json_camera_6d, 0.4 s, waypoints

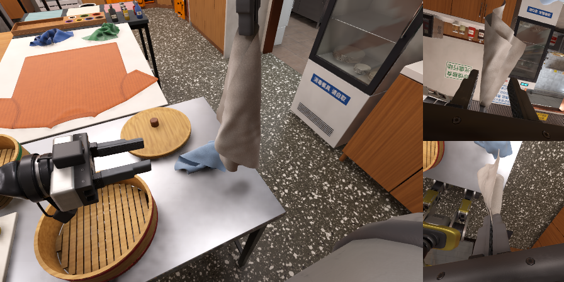R 52 -165 287, 12 72 68, 57 -61 55, 2. L -125 24 354, 89 -20 41, -43 -67 60, 45. Base. Head -24 48. Camera 1322, 0 -67 -74
{"right": {"position": [0.052, -0.165, 0.287], "rotation": [-0.815, -0.322, 0.481, 0.567, -0.613, 0.551], "gripper": 0.002}, "left": {"position": [-0.125, 0.024, 0.354], "rotation": [-0.159, 0.712, 0.684, -0.431, -0.673, 0.601], "gripper": 0.045}, "base": [0.000, 0.000, 0.000], "head": [-0.419, 0.839]}

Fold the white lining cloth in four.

{"right": {"position": [0.053, -0.164, 0.288], "rotation": [-0.857, -0.273, 0.437, 0.500, -0.644, 0.579], "gripper": 0.000}, "left": {"position": [-0.125, 0.024, 0.354], "rotation": [-0.159, 0.712, 0.684, -0.431, -0.674, 0.601], "gripper": 0.045}, "base": [0.000, 0.000, 0.000], "head": [-0.419, 0.840]}
